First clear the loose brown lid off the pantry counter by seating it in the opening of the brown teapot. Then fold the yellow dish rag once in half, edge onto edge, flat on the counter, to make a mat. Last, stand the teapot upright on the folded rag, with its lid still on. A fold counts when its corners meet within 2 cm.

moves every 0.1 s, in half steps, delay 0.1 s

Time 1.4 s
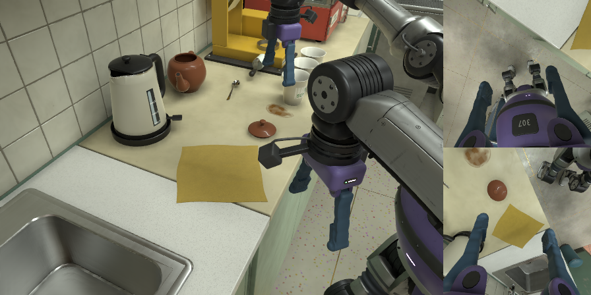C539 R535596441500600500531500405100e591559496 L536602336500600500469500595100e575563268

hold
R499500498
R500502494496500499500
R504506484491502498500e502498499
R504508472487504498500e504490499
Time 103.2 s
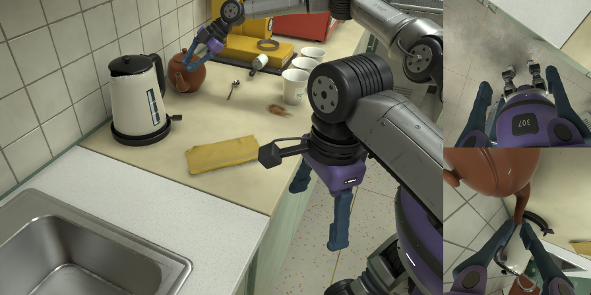C539 R473622509432571484553533422012e586566496 L536602336500600500469500595100e575563268

hold
hold
R489514497502500501529
R476532495
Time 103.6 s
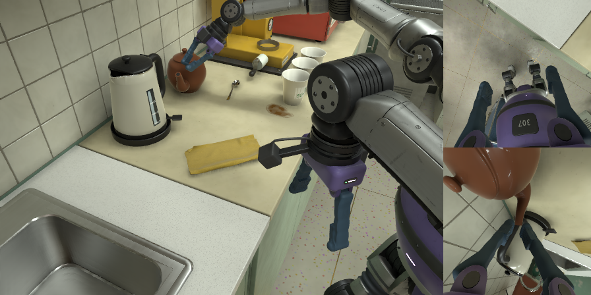C539 R472623508431571484553534422012e585568496 L536602336500600500469500595100e575563268

R471542494
R472542496e479596492
R472536496e477594484
R476534496
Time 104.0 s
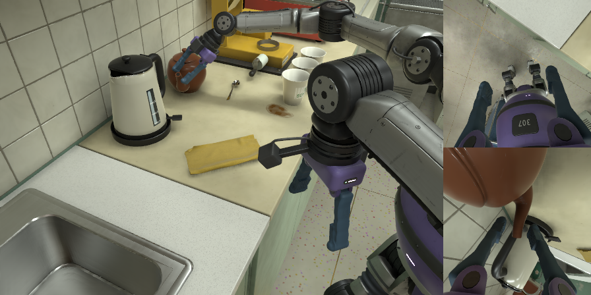C539 R466632507431571484553534422041e580587494 L536602336500600500469500595100e575563268

R484518496
hold
hold
hold
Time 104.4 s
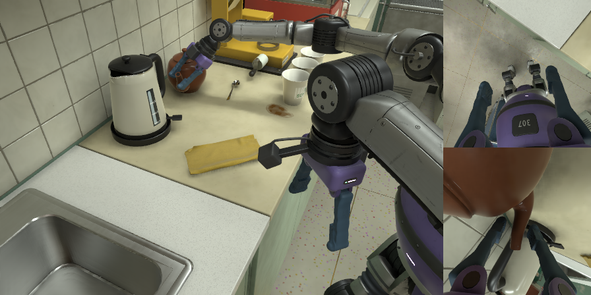C539 R464635507431571484553534422041e578591492 L536602336500600500469500595100e575563268

R498500499500500500460
R498500499500500500460
R500500500500500500460
hold
hold
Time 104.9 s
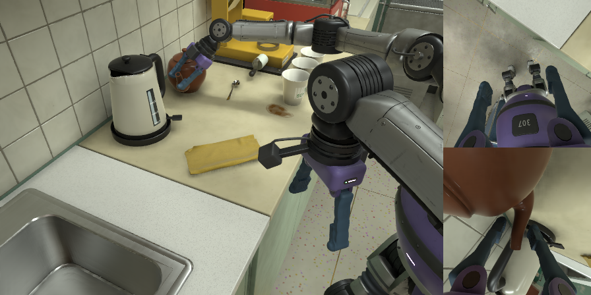C539 R463635507431571485553534422041e578591492 L536602336500600500469500595100e575563268

hold
hold
R500500500500500500470
hold
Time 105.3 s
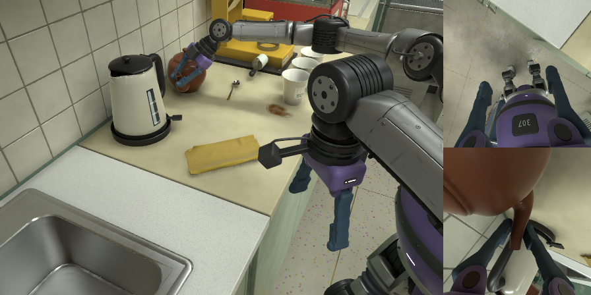C539 R463635507431571484553534422018e578591492 L536602336500600500469500595100e575563268

hold
R501498502500502500500
R501498504500512500500
R502498506501524498500
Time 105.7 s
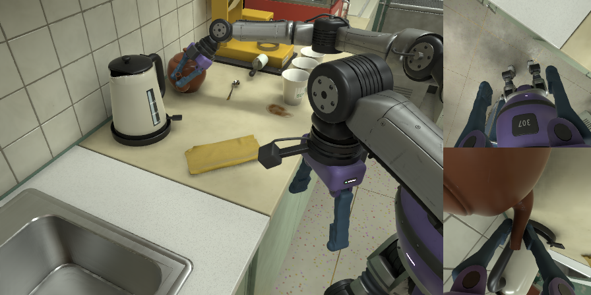C539 R463635507431571487550534420018e579590493 L536602336500600500469500595100e575563268

R502500508501532498500
R503500510500536500500
R503500512500536500500
R501500512500536500500
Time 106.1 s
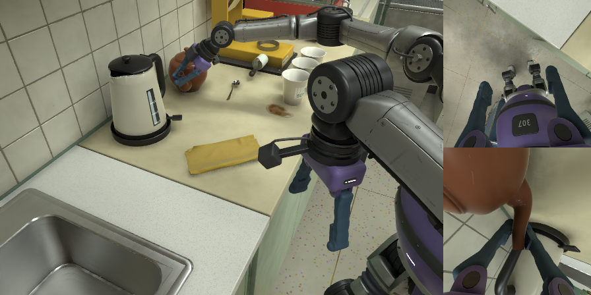C539 R464635508430571505528534410010e581584494 L536602336500600500469500595100e575563268

R498500515500536500500
R499500517500536500500
R500502521500538500500
R500500523500538500500
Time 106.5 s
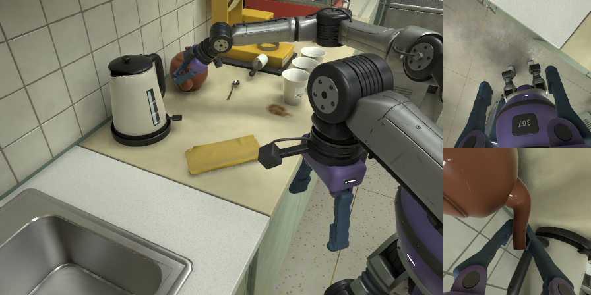C539 R463635512434571525503535406008e579587493 L536602336500600500469500595100e575563268

R499502525498536501500
R497502526498536501500
R498504528498536499500
R498502530498536501500
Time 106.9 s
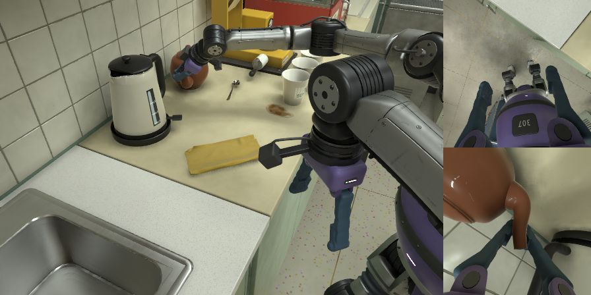C539 R463635518444571542477535409005e574594490 L536602336500600500469500595100e575563268

R499500532498536501500
R499500532498536501500
R499500532498534501500
R501500531500536500500
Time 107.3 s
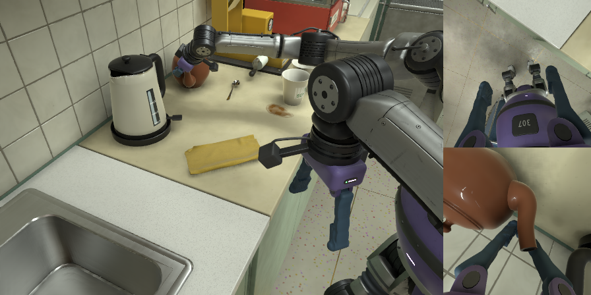C539 R463635525457572555453534419000e566599483 L536602336500600500469500595100e575563268

R501500525501530502500
R499500511
hold
hold
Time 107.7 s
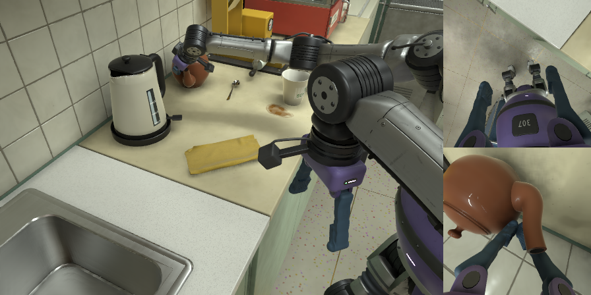C539 R463635528464571560442534426000e561600479 L536602336500600500469500595100e575563268

R500500500500500500500
hold
hold
hold
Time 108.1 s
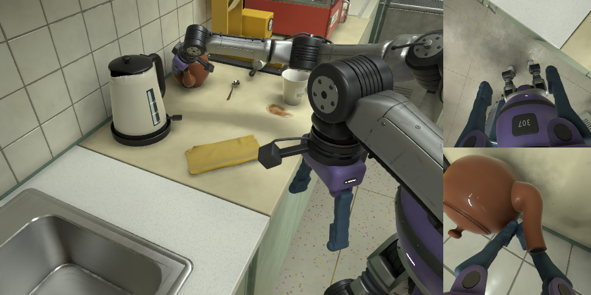C539 R463635528464571560442534426000e561600479 L536602336500600500469500595100e575563268

hold
R498486494
R498470486
R502456472
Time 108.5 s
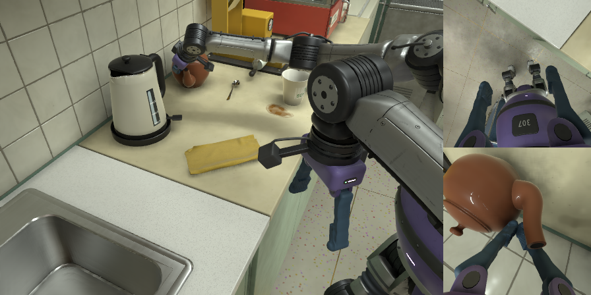C539 R463631526464571560442534426000e561599479 L536602336500600500469500595100e575563268

R512452463
R520450461500502500500
R524454460498506499500
R525474466494516500500
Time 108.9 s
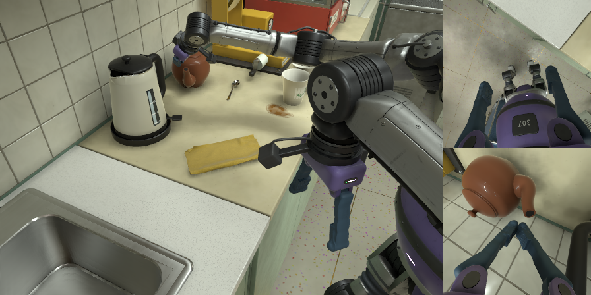C539 R466621518465571561441533427000e564596483 L536602336500600500469500595100e575563268

R523494472490528501500
R521510477490532501500
R522514481492532500500
R519512486492530500500
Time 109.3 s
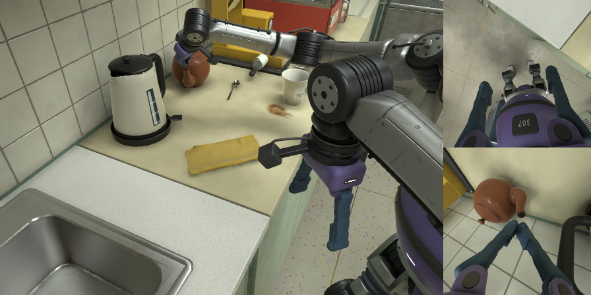C539 R471621512478575562425528439000e562598480 L536602336500600500469500595100e575563268

R516508489494524500500
R508506491498514499500
hold
hold
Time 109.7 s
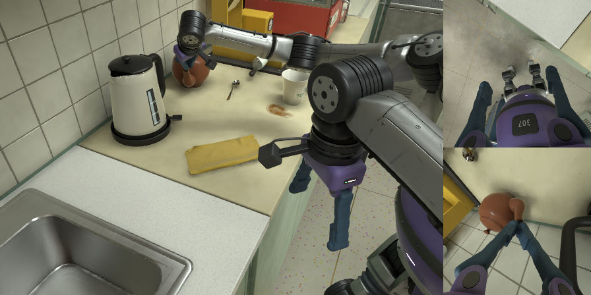C539 R473622511485577562419527448000e559599478 L536602336500600500469500595100e575563268

R501504502500500500540
R499508504500500500540
R497514511500500500540
R496522514500498500535
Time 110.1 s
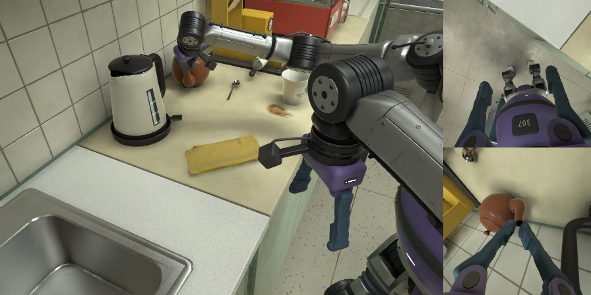C539 R473624512486577562419527448031e559599478 L536602336500600500469500595100e575563268

R497530518
R495532520
R494534523
R494534523
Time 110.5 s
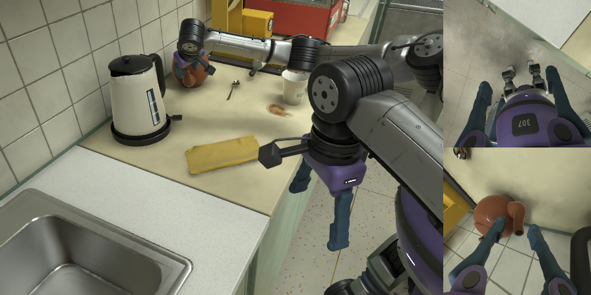C539 R472631517485577562419527448042e559601477 L536602336500600500469500595100e575563268

R495530520
R496524516
R498514509
hold
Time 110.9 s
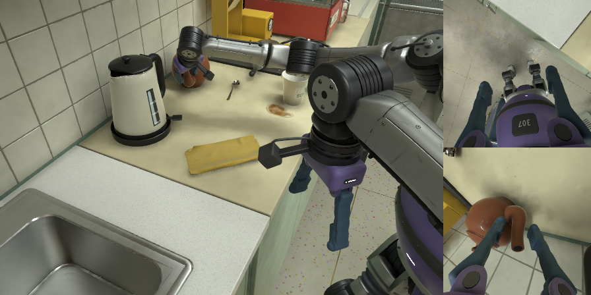C539 R471636520485577562419527448042e559602476 L536602336500600500469500595100e575563268

R500500500
hold
R500500500500500500460
R500500500500500500460
R500500500500500500460
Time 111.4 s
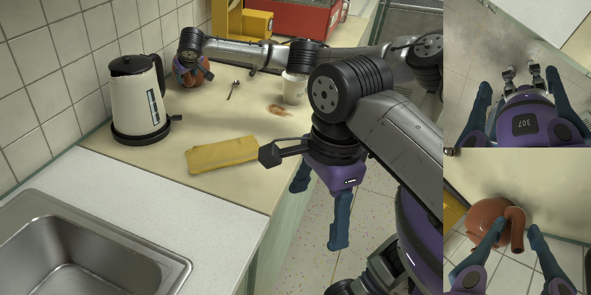C539 R471636520485577562419527448028e559602476 L536602336500600500469500595100e575563268

R500500500500500500472
R502500499500498500500
R512500492500488500500
R524500483498476501500
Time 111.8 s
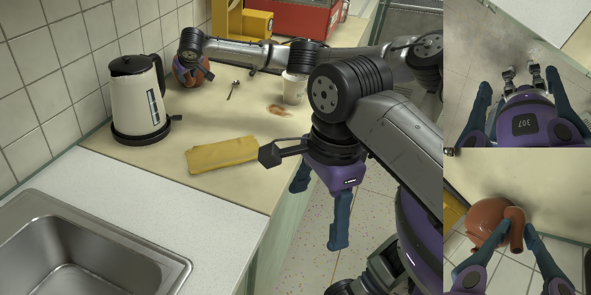C539 R472636519483577561421527445023e561602478 L536602336500600500469500595100e575563268

R533500478498468501500e575474564
R539500476500466500500
R540498480500466500500
R538498481502466499500
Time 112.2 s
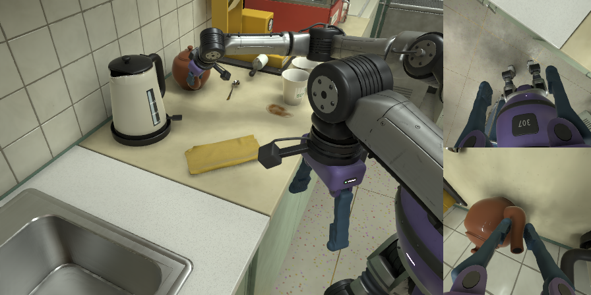C539 R480636515466577554439525425023e579591492 L536602336500600500469500595100e575563268

R539498483501466498500e541336526
R543500483501466496500e523332500
R548500494501468498500
R546500499501466498500
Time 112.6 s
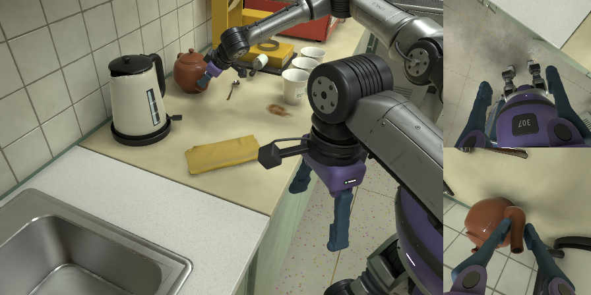C539 R488636511453577543462526411023e586557494 L536602336500600500469500595100e575563268

R545500506501466498500
R542500509501468498500
R541502511502468499500
R539502514500466500500e499444473
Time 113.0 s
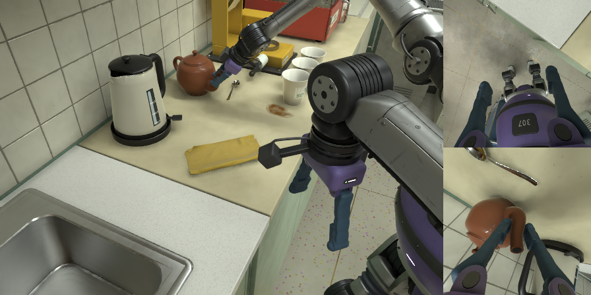C539 R498636512443577528488526404023e592544491 L536602336500600500469500595100e575563268

R537502521501468498500e461430451
R532500524502468499500e429438435
R527500528502468499500e435468448
R525500528502466499500e460496476
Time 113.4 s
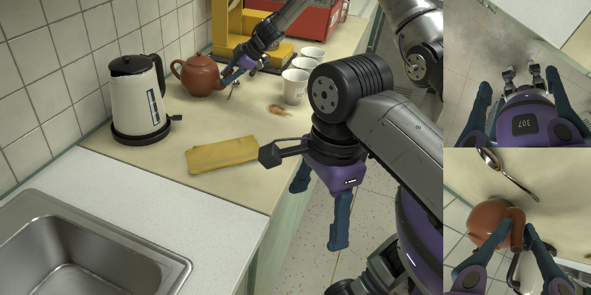C539 R505636516437577511514525404023e580531479 L536602336500600500469500595100e575563268

R522500533502468499500
R518502534502468499500
R512502534502466501500
R508502535502466501500
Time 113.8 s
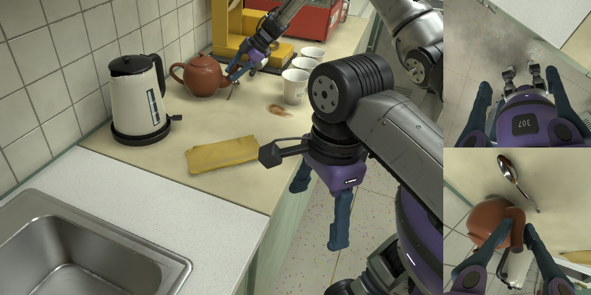C539 R509636523437577493540525412022e576536481 L536602336500600500469500595100e575563268

R504502536502468501500
R502502537502468501500
R500502535502466501500
R497502534502468501500
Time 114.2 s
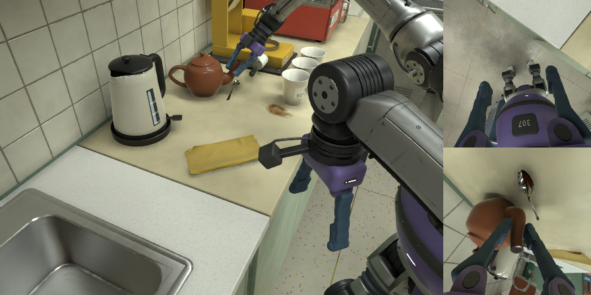C539 R510636530441577476563525426022e575547486 L536602336500600500469500595100e575563268

R496502530502474501500
R496502524502482501500
R498502513503492503500
hold
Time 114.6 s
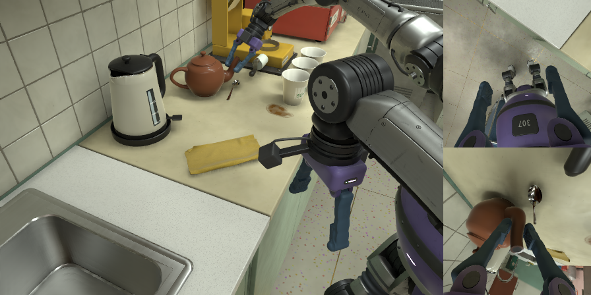C539 R510636534446577467574526437022e575558490 L536602336500600500469500595100e575563268

R497500503501502502500
hold
hold
R500500500500500500500
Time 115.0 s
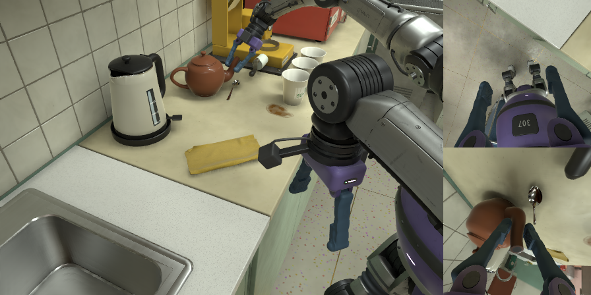C539 R510636534446577467574525438022e575558490 L536602336500600500469500595100e575563268

hold
hold
hold
R500500500500500500500
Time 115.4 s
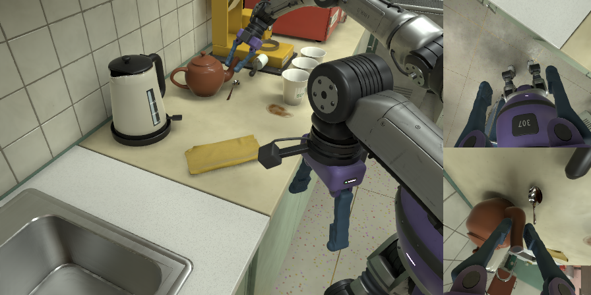C539 R510636534446577467574525438022e575558490 L536602336500600500469500595100e575563268

hold
hold
hold
R500500500500500500529
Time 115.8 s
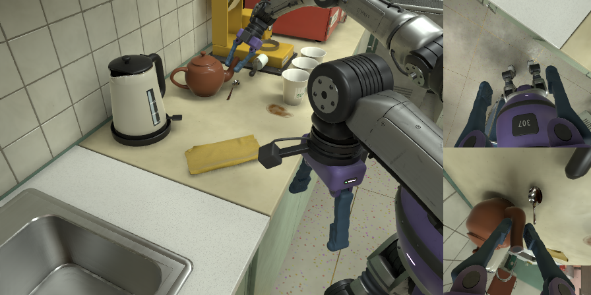C539 R510636534446577467574525438022e575558490 L536602336500600500469500595100e575563268

hold
hold
hold
hold
